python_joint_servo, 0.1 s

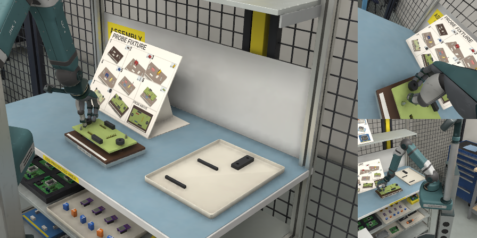R joints 19 39 121 -17 0, 551 -154 915, 1 -1 -100, 95 -32 1, 31, tips 16 25 124, 25 72 126, 7 71 126. Torso joints 718. Base. Camera -905 -449 1608, 91 -1 -42, 0 -100 1
arm.servo_j([0.333, 0.676, 2.113, -0.301, -0.004])
arm.gripper.move(0.031)
arm.move_thumb(0.016, 0.025, 0.124)
arm.move_index(0.025, 0.072, 0.126)
arm.move_middle(0.007, 0.071, 0.126)
torso.move(0.718)
base.move(0.000, 0.000, 0.000)

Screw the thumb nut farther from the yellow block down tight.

arm.servo_j([0.350, 0.697, 2.062, -0.269, -0.006])
arm.gripper.move(0.029)
arm.move_index(0.024, 0.069, 0.125)
arm.move_middle(0.006, 0.068, 0.125)
base.move(0.000, 0.000, -0.001)
